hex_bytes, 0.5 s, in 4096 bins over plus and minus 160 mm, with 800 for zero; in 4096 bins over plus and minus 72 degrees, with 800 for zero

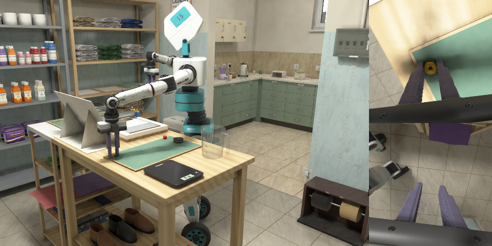R -248 395 2377, 0 100 0, -69 0 72, 34. L -339 550 1423, 0 100 0, 85 0 53, 25. Base. Camera 572, 0 26 96, 100 -1 0

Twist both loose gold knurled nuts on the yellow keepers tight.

8EF7988158017FF708BBE84181C5D57FA7FB7F9E2B800800800
